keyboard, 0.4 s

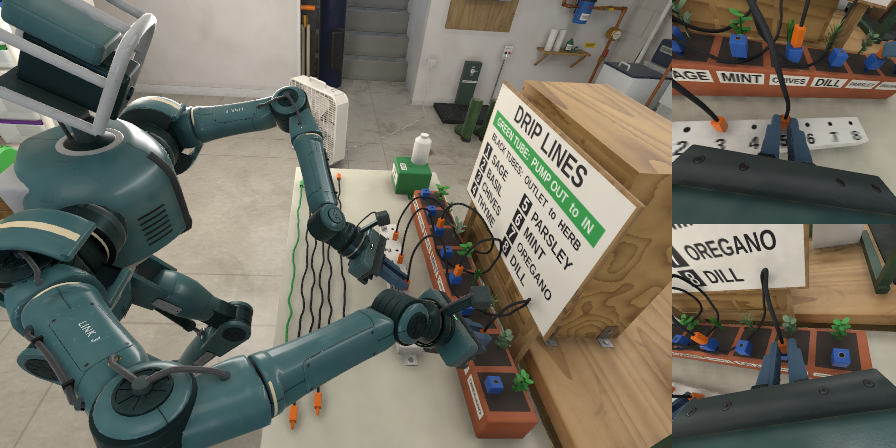R 268 519 356, 78 57 27, 33 0 -94, 11. L 173 585 529, 80 57 -20, -24 0 -97, 11. Base. Camera 1435, 4 64 77, 100 -6 0

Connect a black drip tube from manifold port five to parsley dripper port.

R> z15 L> f1 z15
